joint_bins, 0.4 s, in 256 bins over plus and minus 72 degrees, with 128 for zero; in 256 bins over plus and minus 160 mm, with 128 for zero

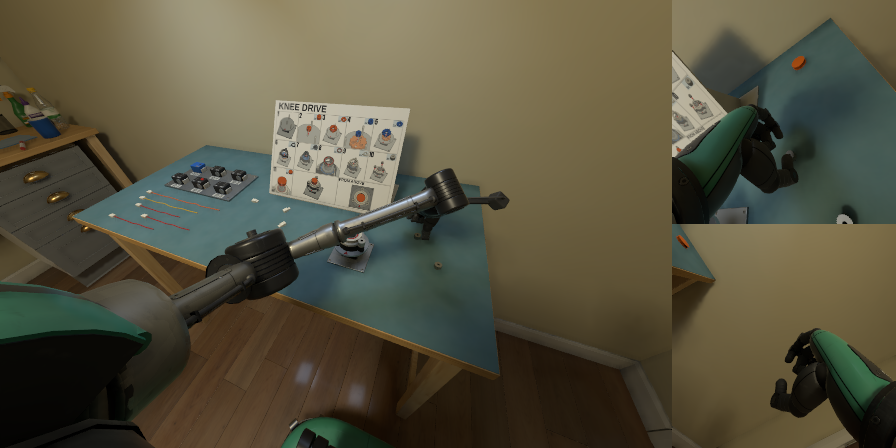R joints 102 117 -113 135 -10 -27 66, 454 -438 132, 62 -33 -71, 79 23 58, 15, tips 17 26 107, 17 68 108, 6 43 74, -10 40 66, -21 39 60. L joints 64 9 -59 79 16 -89 65, 608 0 29, 2 2 -100, -97 -24 -2, 15, tips 18 -26 106, 17 -68 107, 7 -43 75, -10 -40 66, -21 -39 60. Torso joints 243. Base. Head 22 36. Camera 136 32 451, 67 30 -68, 37 -93 -5

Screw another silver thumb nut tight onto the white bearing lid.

128 128 128 128 128 128 128 38 128 128 128 128 128 128 128 128 128 128 128 128 128 128 128 126 130 128 130 127 129 129 38 128 128 128 128 128 128 128 128 128 128 128 128 128 128 128 128 128 128 128 128 128
